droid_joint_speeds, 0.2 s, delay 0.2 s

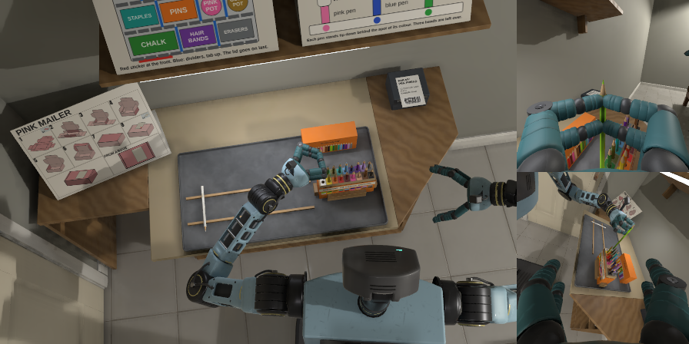R joints 10 62 21 129 -54 80 -156, 356 -181 318, 15 88 -45, 87 10 49, 112, tips 19 -66 131, 19 66 131, -19 66 131, -19 -66 131. L joints 3 50 -7 132 -100 25 -112, 496 122 264, 67 -74 1, -74 -67 0, 0, tips 19 7 108, 19 -7 108, -19 -7 108, -19 7 108. Torso joints 605. Base. Camera -169 115 1729, 38 12 -92, 6 -99 -10

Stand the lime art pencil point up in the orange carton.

[0.00, 0.00, 0.00, 0.00, 0.00, 0.00, 0.00, 0.00, 0.000, 0.000, 0.000, 0.000, 0.000, 0.000, 0.000, 0.000, 0.000, 0.000, 0.000, 0.000, 0.00, 0.00, 0.00, 0.00, 0.00, 0.00, 0.00, 1.00, 0.000, 0.000, 0.000, 0.000, 0.000, 0.000, 0.000, 0.000, 0.000, 0.000, 0.000, 0.000, 0.000, 0.000, 0.000, 0.00]
